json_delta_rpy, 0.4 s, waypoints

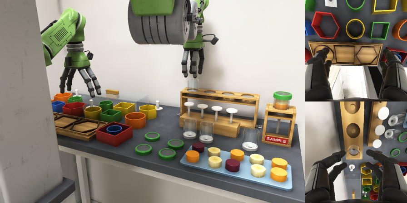R 628 -109 191, 1 0 -100, -100 0 -1, 49, tips 18 -33 147, 18 32 147, -18 32 147, -18 -33 147. L 394 263 137, 0 0 -100, 0 -100 0, 126, tips 18 74 147, 18 -74 147, -18 -74 147, -18 74 147. Base. Camera -295 -391 387, 85 43 -31, 44 -90 -2

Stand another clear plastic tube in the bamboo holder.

{"right": {"position": {"x": -145.4, "y": -38.9, "z": -19.0}, "rotation": {"roll": -0.1, "pitch": 0.3, "yaw": 0.0}, "thumb": {"thumb_x": 0.0, "thumb_y": -0.7, "thumb_z": -0.1}, "index": {"index_x": 0.0, "index_y": -0.1, "index_z": 0.0}, "ring": {"ring_x": 0.0, "ring_y": -0.5, "ring_z": -0.1}}, "left": {"position": {"x": -0.9, "y": -0.3, "z": 0.5}, "rotation": {"roll": 0.1, "pitch": -0.1, "yaw": 0.0}}, "base": {"forward": -0.2, "left": 0.0, "turn_left": 0.0}}
